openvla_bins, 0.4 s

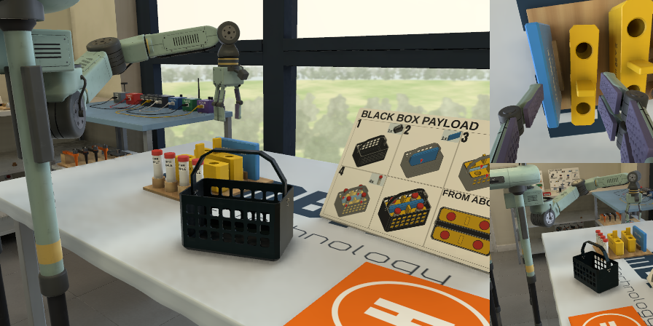R -50 -152 1415, 1 97 23, -77 15 -62, 60. Base. Camera 414, -1 -97 -24

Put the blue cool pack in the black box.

141 141 163 128 106 122 127 128 128 128
